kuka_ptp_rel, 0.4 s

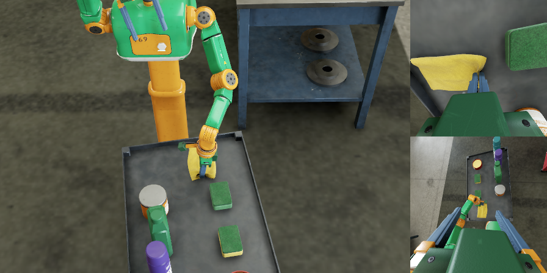R joints 161 4 -103 56 -35 94 -120, 317 36 1413, 40 31 -87, 6 -95 -31, 80. L joints 39 21 -46 54 51 -78 112, 386 164 841, -7 -14 -99, 99 8 -8, 2. Torso joints 924. Camera 1494 255 2271, -67 -4 -74, -2 100 -4

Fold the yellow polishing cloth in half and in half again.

R: PTP_REL {A1 0.24, A2 0.27, A3 0.07, A4 0.48, A5 0.06, A6 -0.07, A7 0.23}
L: PTP_REL {A1 -8.13, A2 8.09, A3 0.83, A4 22.26, A5 -3.87, A6 0.27, A7 9.96}
L: GRIP(4.1)
